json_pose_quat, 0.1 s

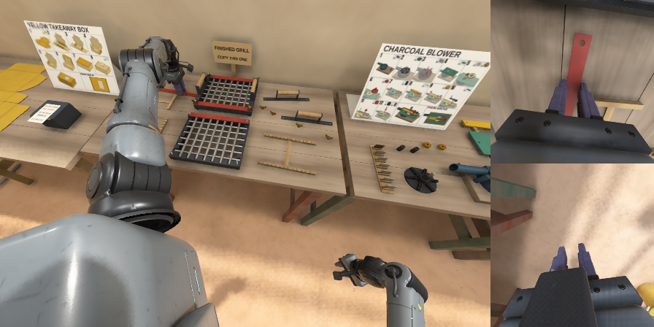R 554 -129 575, 0 -1 -100, 0 -100 1, 24. L 157 921 832, 0 0 -100, -59 -81 0, 24. Base. Head 68 60. Camera 185 62 1410, 19 46 -87, 93 -37 0
{"right": {"position": [0.554, -0.129, 0.575], "rotation": [0.003, 1.000, 0.000, 0.001], "gripper": 0.024}, "left": {"position": [0.157, 0.921, 0.832], "rotation": [0.002, 0.951, -0.310, 0.001], "gripper": 0.024}, "base": [0.000, 0.000, 0.000], "head": [1.187, 1.048]}

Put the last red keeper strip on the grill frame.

{"left": {"position": [0.157, 0.920, 0.833], "gripper": 0.000}}
